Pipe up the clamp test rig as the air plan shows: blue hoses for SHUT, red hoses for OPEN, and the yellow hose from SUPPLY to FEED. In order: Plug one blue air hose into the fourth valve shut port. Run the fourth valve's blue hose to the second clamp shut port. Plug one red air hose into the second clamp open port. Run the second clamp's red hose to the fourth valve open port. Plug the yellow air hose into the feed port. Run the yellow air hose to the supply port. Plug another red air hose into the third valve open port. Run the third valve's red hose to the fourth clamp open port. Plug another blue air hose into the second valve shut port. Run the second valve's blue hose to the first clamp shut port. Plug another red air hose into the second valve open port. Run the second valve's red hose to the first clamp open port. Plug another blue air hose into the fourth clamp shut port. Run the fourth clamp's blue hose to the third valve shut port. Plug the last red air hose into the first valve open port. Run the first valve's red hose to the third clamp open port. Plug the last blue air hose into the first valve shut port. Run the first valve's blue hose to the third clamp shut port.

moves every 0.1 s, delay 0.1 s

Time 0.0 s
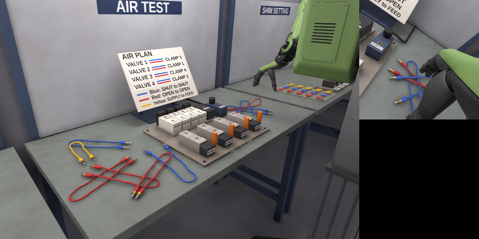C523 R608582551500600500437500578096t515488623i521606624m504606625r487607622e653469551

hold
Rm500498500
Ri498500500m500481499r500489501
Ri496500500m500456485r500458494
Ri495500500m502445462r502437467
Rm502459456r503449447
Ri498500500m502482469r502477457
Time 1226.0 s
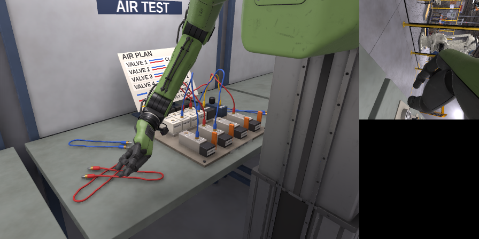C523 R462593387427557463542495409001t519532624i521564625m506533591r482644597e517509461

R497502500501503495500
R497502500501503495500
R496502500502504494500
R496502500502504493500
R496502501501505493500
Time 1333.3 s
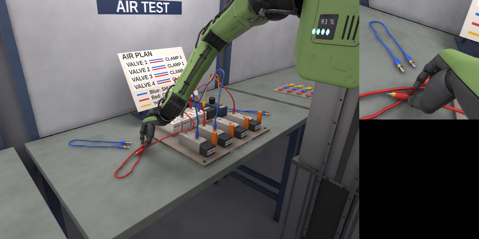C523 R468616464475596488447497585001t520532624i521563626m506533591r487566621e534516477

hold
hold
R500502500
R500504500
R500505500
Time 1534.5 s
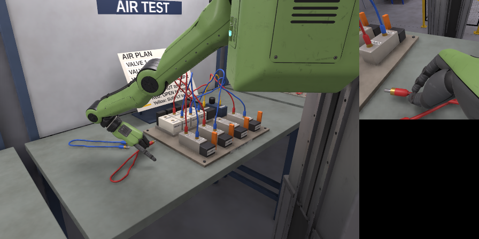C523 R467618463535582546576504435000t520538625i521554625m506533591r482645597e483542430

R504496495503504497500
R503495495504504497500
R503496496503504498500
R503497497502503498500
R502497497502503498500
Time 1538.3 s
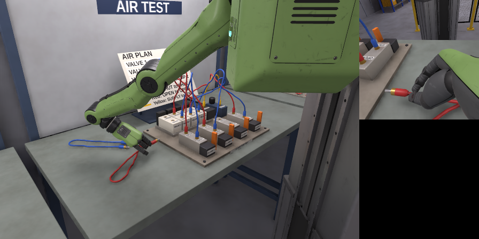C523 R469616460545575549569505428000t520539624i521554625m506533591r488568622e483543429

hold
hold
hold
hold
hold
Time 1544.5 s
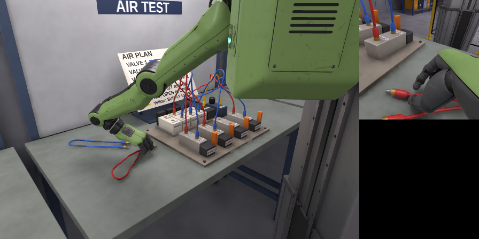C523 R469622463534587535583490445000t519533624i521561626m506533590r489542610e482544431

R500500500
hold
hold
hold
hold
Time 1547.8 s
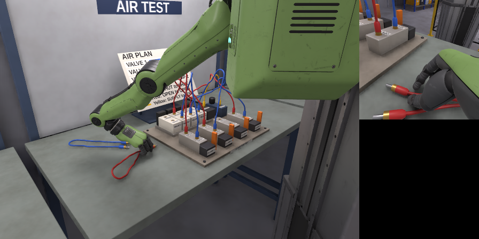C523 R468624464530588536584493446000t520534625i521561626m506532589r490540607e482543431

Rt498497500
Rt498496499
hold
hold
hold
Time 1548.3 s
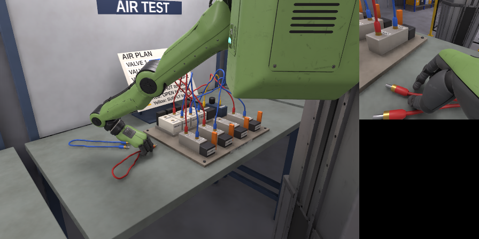C523 R468624464530588536584493446000t520533624i521561626m506532589r490540607e482543431

Rt499498502
hold
Rt500499503
Rt501499502
hold
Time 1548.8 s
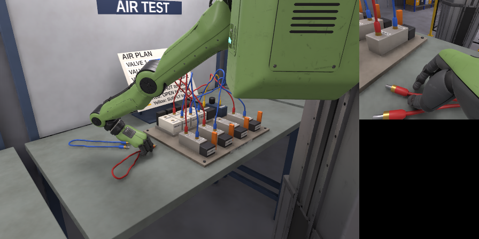C523 R468624464530588536584493446000t520534625i521561626m506532589r490540607e482543431

Rt501497500
Rt501496499
Rt501495498
Rt504503499i500491499
Rt502514497
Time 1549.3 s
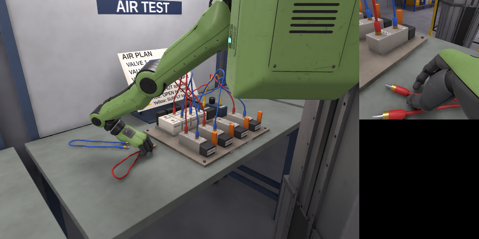C523 R468624464530588536584493446000t522533625i521561626m506532589r490540607e482543431

Rt499515497
Rt493511497i500497499
Rt491510497
hold
hold
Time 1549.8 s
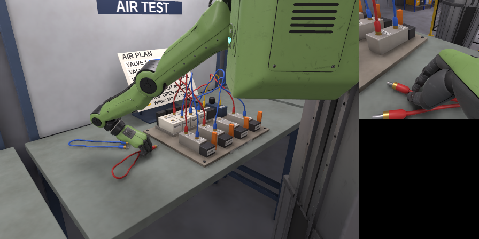C523 R468624464530588536584493446000t523538624i521556626m506532589r490539606e482543431

hold
hold
hold
hold
hold
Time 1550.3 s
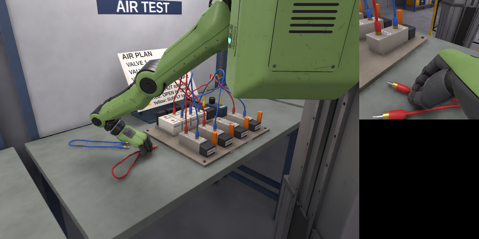C523 R468624464530588536584493446000t522539624i521557626m506532589r490539606e482543431

hold
hold
hold
hold
Rt495508497i499493497
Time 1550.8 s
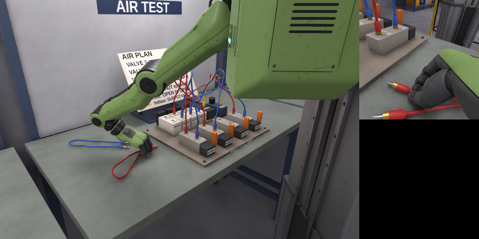C523 R468624464530588536584493446000t522539624i521557626m506532589r490539606e482543431

Rt497507498
Rt498506498i500493497
hold
hold
hold
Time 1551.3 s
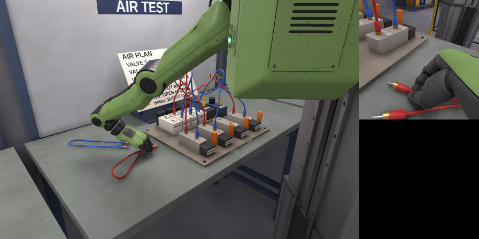C523 R469624464530588536584493446000t523539624i521557625m506532589r490539606e482543431

hold
hold
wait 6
R500498500500501500500
R500496499501502500500
R499494499501503499500
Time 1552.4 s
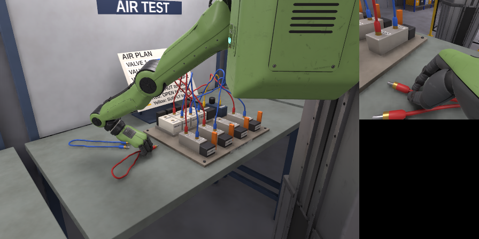C523 R468624464531588535584493446000t523539624i522557625m506532589r490539606e482543431

R498492499501504498500
R498490500502504498500
R499489501503505498500
R499488501504507498500
R499487501505508498500
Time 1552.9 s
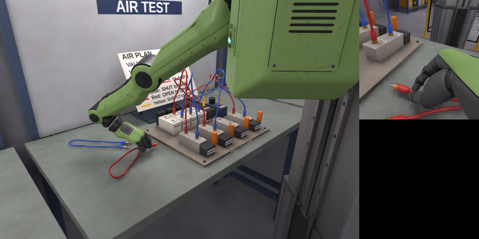C523 R468619464536586536579493439000t523539624i522557625m506532589r490539606e479539432

R499488501507508498500
R501490502508509498500
R501493503509509499500
R502496504510508499500
R501498504510507500500
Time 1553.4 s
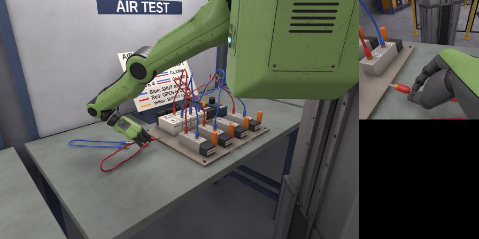C523 R468613465544580541568500427000t523539624i522557625m506532589r490539606e476533434

R500498505510507501500
R499498505511508501500
R499499505511507501500
R499499505511507501500
R499499505511507502500
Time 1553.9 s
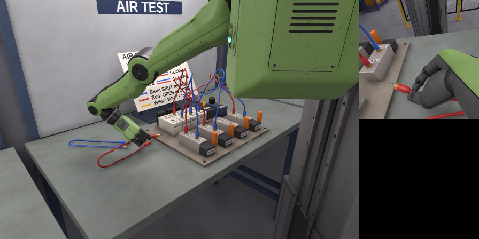C523 R468612468550571549557516420000t523539624i522557625m506532589r490539606e477535435

R499499505511507502500
R499499504510508502500
R499498504510508502500
R499498505511507501500
R501499504511507501500
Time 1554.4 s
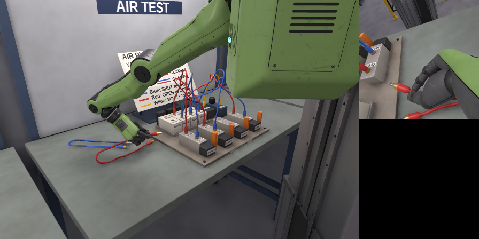C523 R468611471556562555544534417000t523539624i522557625m506532589r490539606e479536436

R500498504510508502500
R499498505510508502500
R499498505510507502500
R500498504510507502500
R500498504511508502500
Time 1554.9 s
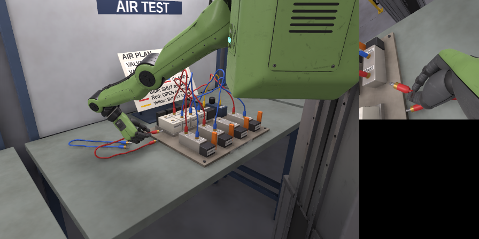C523 R468610474562553558532551420000t523539624i522557625m506532589r490539606e482539436

R501498505511508503500
R501498505510507503500
R501498504510507503500
R500498504510508503500
R501498504510508503500
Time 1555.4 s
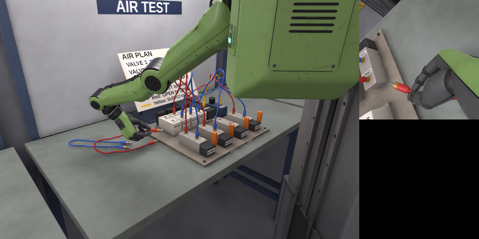C523 R468608476568544559518568429000t523539624i522557625m506532589r490539606e486543438

R500497504510507503500
R501497504510507503500
R501498504510507504500
R501497504510507504500
R501497504510508504500
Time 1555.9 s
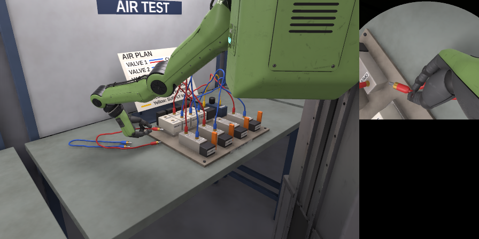C523 R469607478574537556504581441000t523539624i522557625m506532589r490539606e490546439

R501497505510508504500
R501497504510507504500
R501496504510507504500
R501496504510507505500
R501497504510507505500
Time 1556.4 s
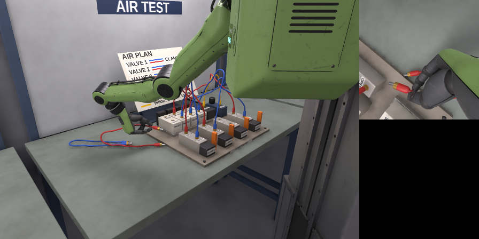C523 R469605481579533552489590458000t523539624i522557625m506532589r490539606e494549441

R502497504509507505500
R502496504509507505500
R502495504510507505500
R502496504510507506500
R502496504509506506500
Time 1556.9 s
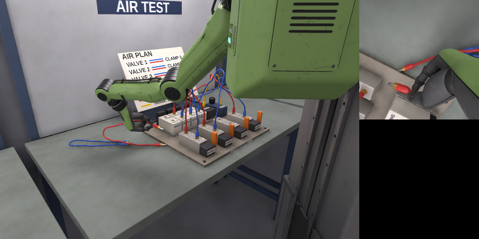C523 R470603483582532547476594478000t523539624i522557625m506532589r490539606e500551443

R502495504509506506500
R503495504510506506500
R503495504510506507500
R503495504509506507500
R503494504509506507500
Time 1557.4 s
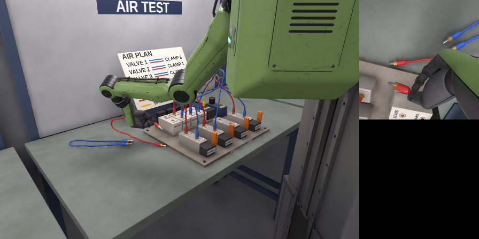C523 R471601485584534543463593498000t523539624i522557625m506532589r490539606e506554445

R503494504509506507500
R503495504508506506500
R503495503507505506500
R503495503507504506500
R502495503506503505500
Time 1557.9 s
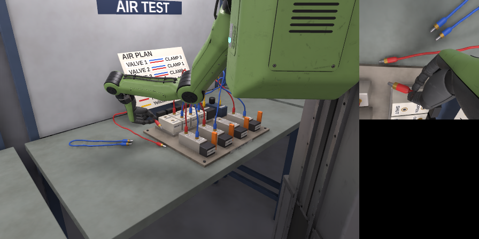C523 R473598487583538540452586517000t523539624i522557625m506532589r490539606e513555448

R502496502505503504500
R502497501504503503500
R502498501503502503500
R501499501502501502500
R501499501501501501500
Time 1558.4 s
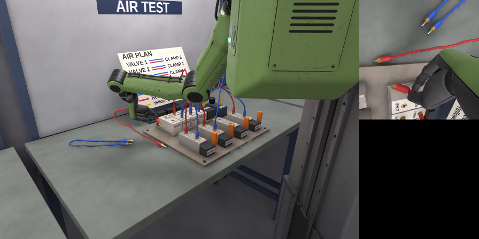C523 R474596488582542539447580527000t523539624i522557625m506532589r490539606e517555450

hold
hold
hold
hold
R500499500501501501500
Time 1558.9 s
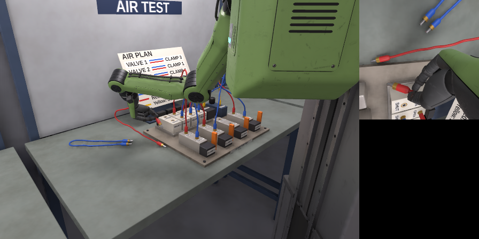C523 R474596488582542538446579528000t523539624i522557625m506532589r490539606e517555450

R501498500502501503500
R502497501504502504500
R503496502504502504500
R503495502505503505500
R503494502506503506500
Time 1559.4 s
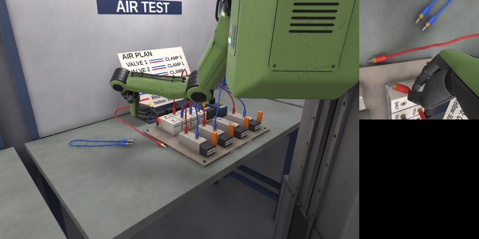C523 R475595489581544538443575534000t523539624i522557625m506532589r490539606e520555451

R503494503507503507500
R503493504507504508500
R504493504507504508500
R504492504508503509500
R505492505508503509500
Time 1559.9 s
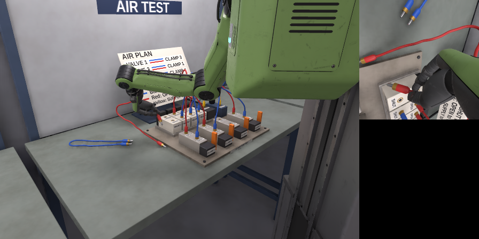C523 R476592491577550539436562546000t523539624i522557625m506532589r490539606e526554454

R506492505507504508500
R505492505507503508500
R505492505507502509500
R505491505507502509500
R505490505507502509500
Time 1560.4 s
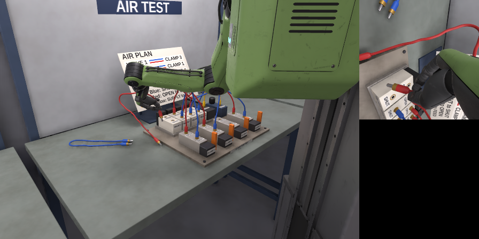C523 R479588494570557543430543557000t522539624i522557625m506532589r490539606e534550459

R505491506507502508500
R505491509506502507500
R505493510506502506500
R505494511505502505500
R504495511505502504500
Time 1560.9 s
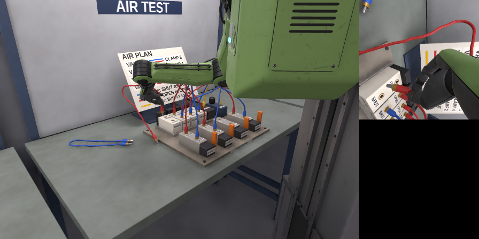C523 R481584498563561548428525564000t522539624i522557625m506532589r490539606e541545465

R504494511504502504500
R504495511504502503500
R502494512504502503500
R502494511504502503500
R502494511504501503500
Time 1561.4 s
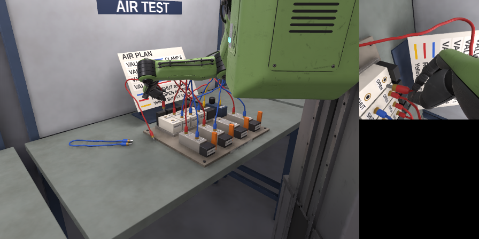C523 R483581504561561550429515569000t522539624i522557625m506532589r490539606e544539469

R502495510503501502500
R502495509503501502500
R501496507502501501500
R501497506502501501500
R501497505
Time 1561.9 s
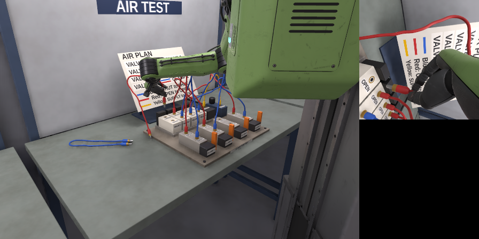C523 R484578510560561552430508571000t522539624i522557625m506532589r490539606e545535472

R501497504
R500498503501500501500
R500498503
hold
hold
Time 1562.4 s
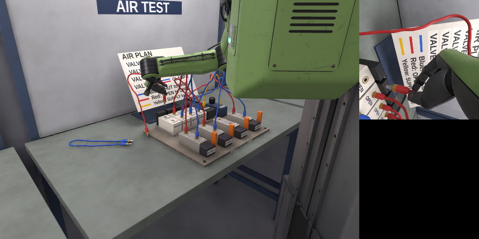C523 R484577512559560553430505572000t522539624i522557625m506532589r490539606e545534473

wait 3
R500500499
hold
R500499499
hold
hold
R500500500
R500505500e500505499
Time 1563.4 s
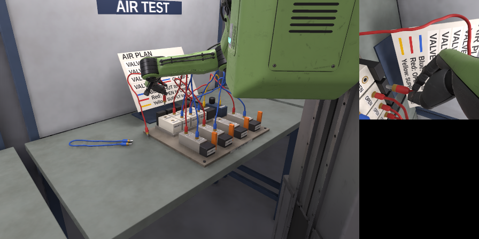C523 R484577512559560553430505572000t522539624i522557625m506532589r490539606e545534473

R500513500e500514499
R500520499500501500500e500520499
R500523499e500523499
R499521500e499522500
R499514500e500515500
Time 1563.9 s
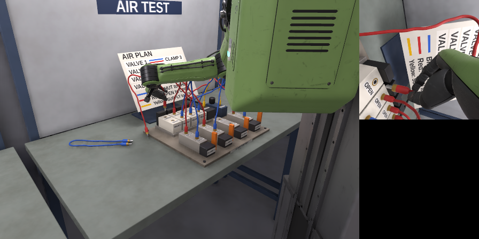C523 R484585512560561553431505572000t522539624i522557625m506532589r490539606e545541473

hold
hold
hold
hold
hold
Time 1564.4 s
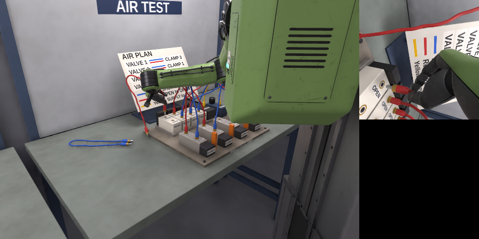C523 R484589512560560553431505572000t522539624i522557625m506532589r490539606e545545473

hold
hold
hold
hold
R500503499e500503500
R500506500
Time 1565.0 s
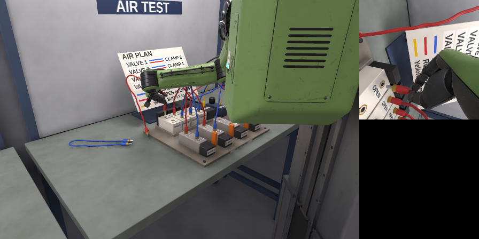C523 R484589512560560553431505572000t522539624i522557625m506532589r490539606e545545473

R500505500e500505500
hold
hold
hold
hold
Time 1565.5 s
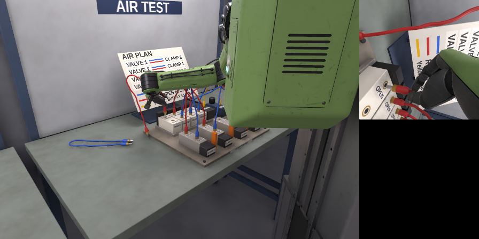C523 R484591512560560553431505572000t522539624i522557625m506532589r490539606e545547473

hold
R500500500500499500500
R500500500501497501500
R500499500501496501500
R501499500501496501500
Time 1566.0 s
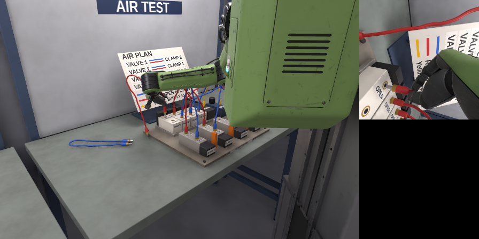C523 R484591512558560554429504571000t522539624i522557625m506532589r490539606e546546473

R501500500501496501500
R501501500501496501500
R500500500501497501500
R500500501501498501500
R500501500500498501500
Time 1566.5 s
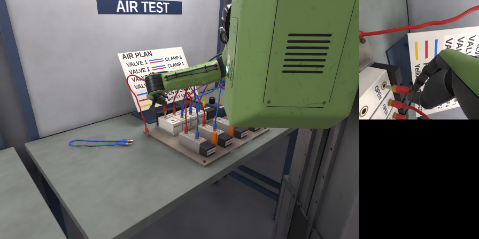C523 R484591513553560560425502566000t522539624i522557625m506532589r490539606e548542475

R500501500500498500500
R500500500
hold
hold
hold
